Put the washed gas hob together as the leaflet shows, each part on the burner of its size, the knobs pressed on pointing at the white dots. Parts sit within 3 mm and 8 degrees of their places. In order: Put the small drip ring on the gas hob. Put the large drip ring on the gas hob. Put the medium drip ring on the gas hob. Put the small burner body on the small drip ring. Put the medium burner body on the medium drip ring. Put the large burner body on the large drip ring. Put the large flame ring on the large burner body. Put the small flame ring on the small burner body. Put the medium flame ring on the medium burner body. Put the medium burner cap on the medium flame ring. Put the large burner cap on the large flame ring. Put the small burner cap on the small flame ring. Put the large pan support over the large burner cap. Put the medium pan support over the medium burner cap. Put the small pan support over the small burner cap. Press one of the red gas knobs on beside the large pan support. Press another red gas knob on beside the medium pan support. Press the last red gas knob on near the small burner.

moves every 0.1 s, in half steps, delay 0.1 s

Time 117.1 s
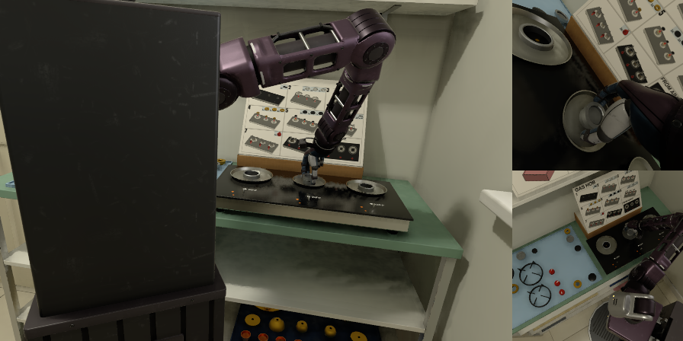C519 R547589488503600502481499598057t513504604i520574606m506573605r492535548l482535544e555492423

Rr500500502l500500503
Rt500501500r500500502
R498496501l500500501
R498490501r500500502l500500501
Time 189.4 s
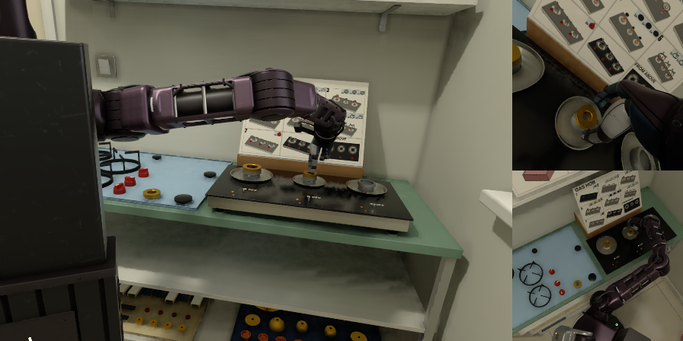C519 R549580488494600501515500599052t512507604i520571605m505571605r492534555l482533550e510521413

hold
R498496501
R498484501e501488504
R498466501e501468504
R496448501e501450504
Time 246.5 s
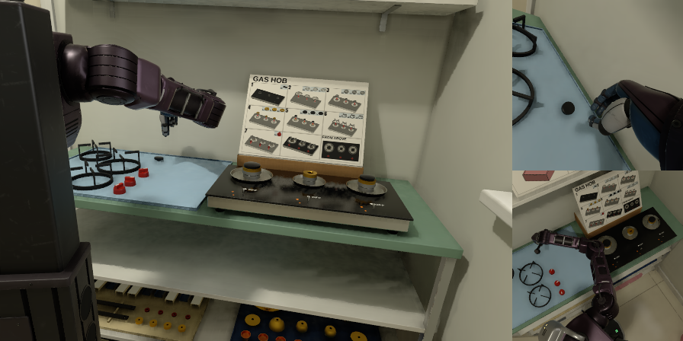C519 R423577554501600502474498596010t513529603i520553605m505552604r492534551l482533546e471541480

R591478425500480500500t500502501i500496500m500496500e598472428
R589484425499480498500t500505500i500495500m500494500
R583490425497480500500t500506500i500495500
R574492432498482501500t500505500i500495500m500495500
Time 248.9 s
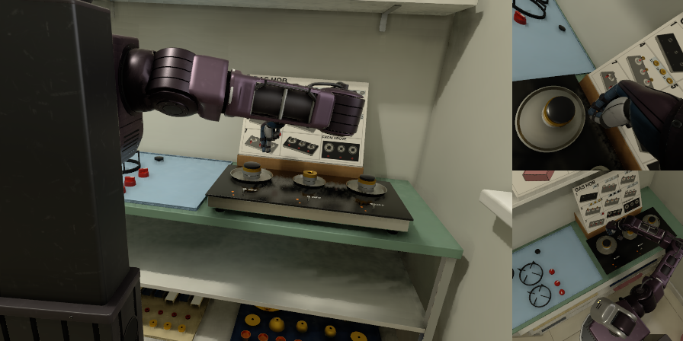C519 R518572496500600501468499595000t512538603i520542605m504541605r492535547l482535543e543527414

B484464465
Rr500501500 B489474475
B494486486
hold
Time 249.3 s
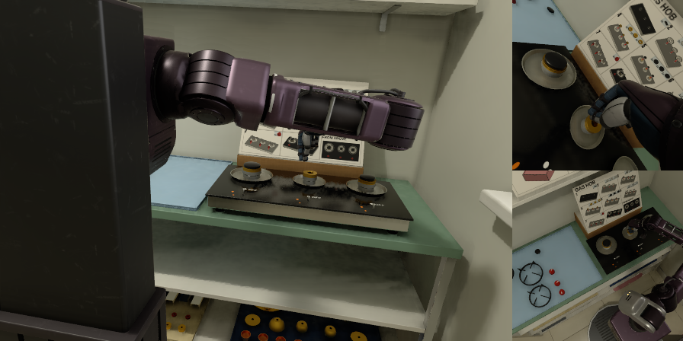C519 R541571480501600501477499597000t512538603i520542605m504541605r492536547l482535543e561527394

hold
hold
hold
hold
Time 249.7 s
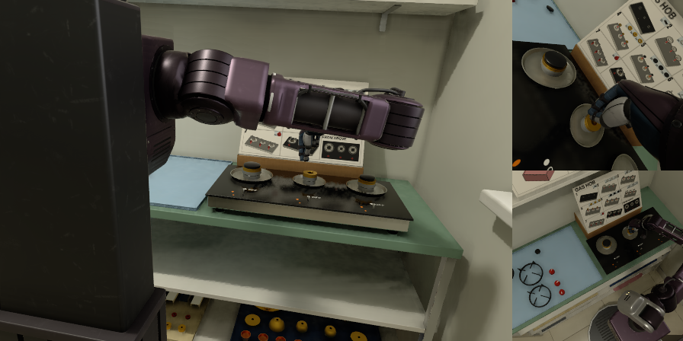C519 R541571480501600501477499597000t512538603i520542605m504541605r492536547l482535543e562527392

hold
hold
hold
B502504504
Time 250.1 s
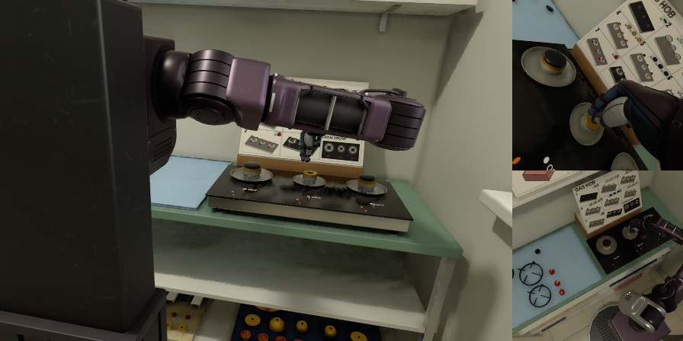C519 R541571480501600501477499597000t512538603i520542605m504541605r492536547l482535543e562527392

B506514515
B511528530
B516542543
B520551553
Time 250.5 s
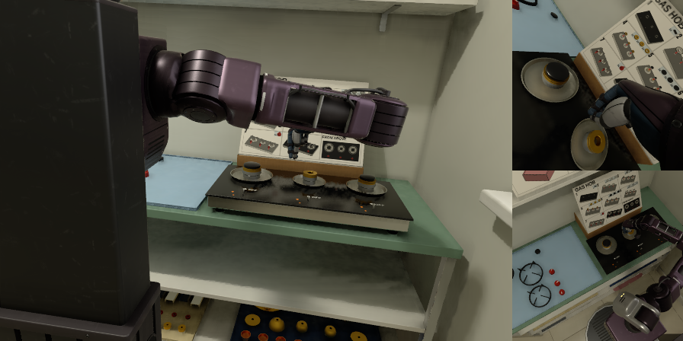C519 R529571489500600501472499596000t512538603i520542605m504541605r492536547l482535543e556527400

B522556558
B522556559
B520553555
B517545546
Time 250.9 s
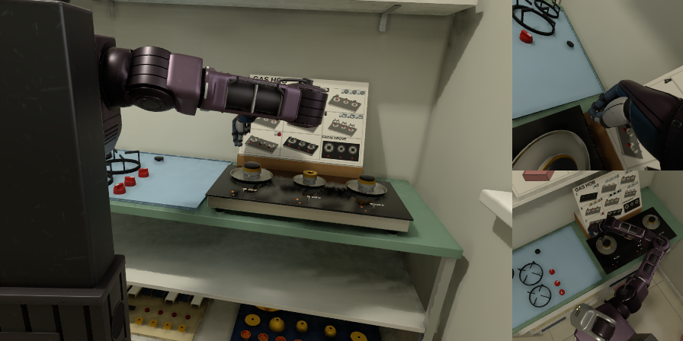C519 R486572515501600501456499590000t512538603i520542605m504541605r492536547l482535543e530527430

B513534535
B508519521
hold
hold
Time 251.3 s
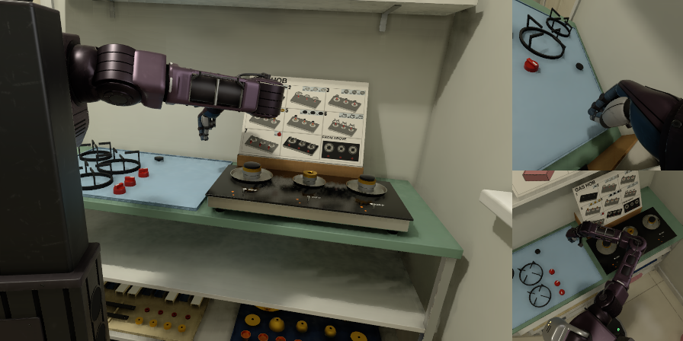C519 R461571524501600501448500586000t512538603i520542605m504541605r492536547l482535543e510527446

hold
hold
hold
hold
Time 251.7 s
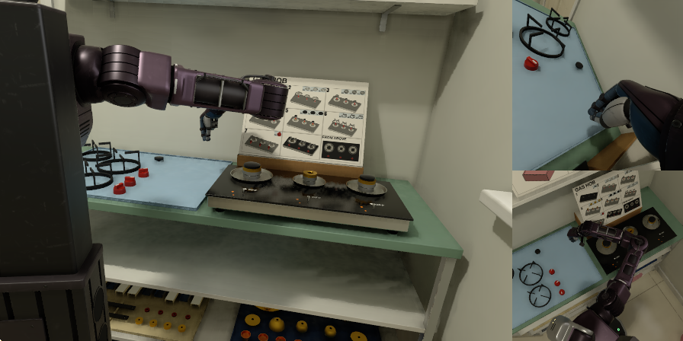C519 R463572524500600501448499586000t512538603i520542605m504541605r492536547l482535543e510527446

hold
hold
R487500506500502500500t501510496i499495498m500496497
R473500514500504500500t501503499i499500499m501500499r500498502l501499502
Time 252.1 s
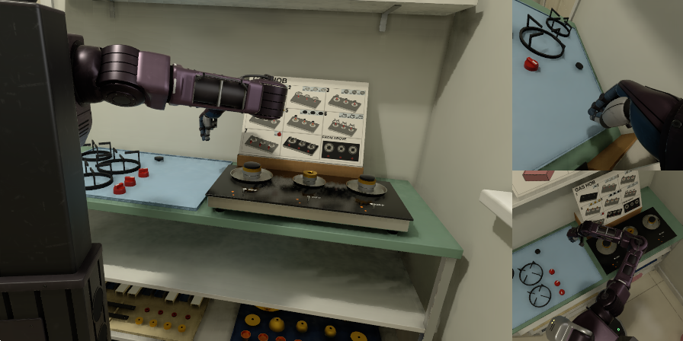C519 R463572524500600501449499586000t512538603i520542605m504541605r492536547l482535543e509527446

R455502527500508500500t500490501i501510501m501511501r500498506l501499505
R442504537500512500500t500491501i501507500m501508501l500499504
R427508547500514500500t500483501i501514501m500516501
R415510554502516499500t500493500i499504500m500505500r500500502l500500501
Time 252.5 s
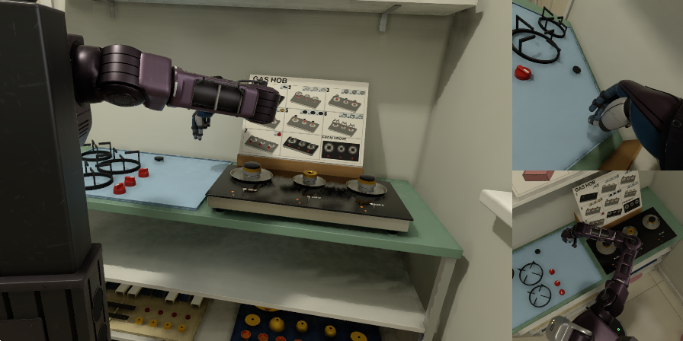C519 R454572530500600501454499589006t513530604i521550605m505549605r492534552l482534547e506531453

R412514556502516499500t500486500i499513500m500513500r500500502l500500501
R412518559502516499500t500496500i499503500m500503500l500500501
R410526561500518500500t500488500i500512500m500512500r500500502l500500501
R413530561500518500500t500497500i500503500m500503500l500499502
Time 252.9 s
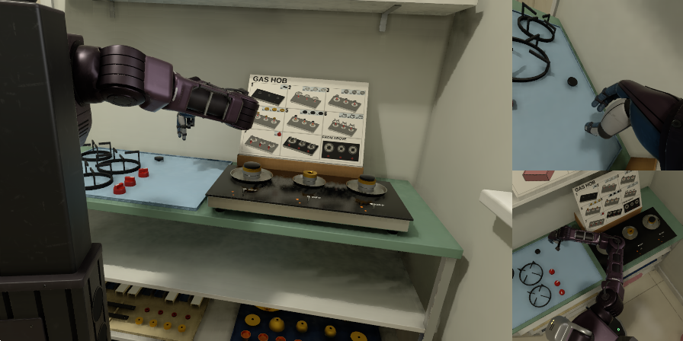C519 R438575541501600501463499593029t513519605i520560606m505560606r492534554l482534548e493538467

R416536561502516499500t500492500i500508500m500507500
R421540562502516499500
R427548559503514500500
R435552553503514500500
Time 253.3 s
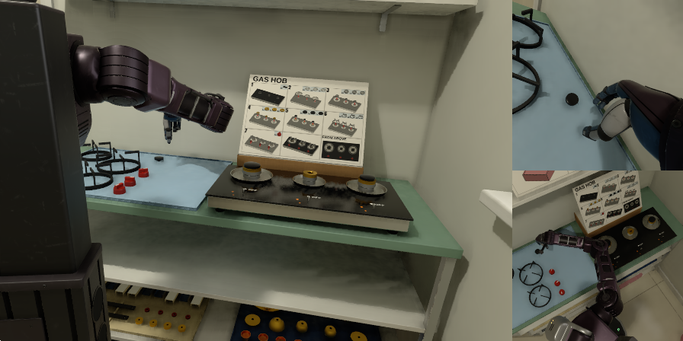C519 R422582554501600500474500596044t512511605i520568606m505568606r492534555l482533550e476543478

R449554542502510499500
R461554532502508499500
R474552521
R485546510
